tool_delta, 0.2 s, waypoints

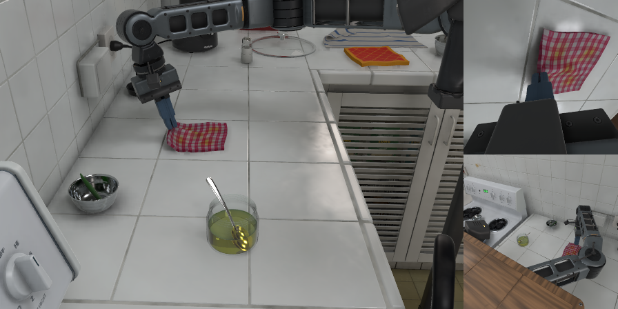R -138 475 957, 26 97 -1, 89 -24 39, 1. Camera 1432, 0 51 86, 100 -1 0

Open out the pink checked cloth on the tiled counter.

R506486509500501517499
